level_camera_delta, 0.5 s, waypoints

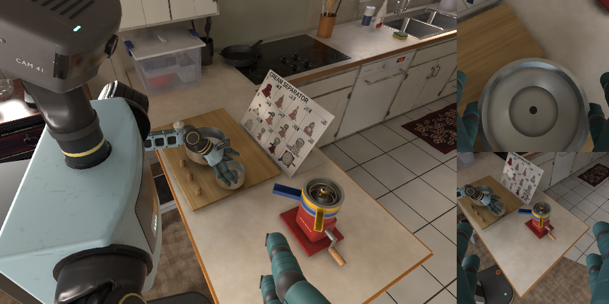R 97 203 72, 23 53 82, 97 -4 -25, 112, tips 19 -66 131, 19 66 131, -19 66 131, -19 -66 131. L 16 787 730, 68 73 -5, -8 0 -100, 112, tips 18 71 128, 19 -71 129, -19 -62 132, -19 64 130. Base. Camera 864, 0 69 72, 100 0 0

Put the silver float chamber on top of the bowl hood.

R500500500500500500500 L500464500500500500499t500500500i500500500m500517504r500485504 B500500500
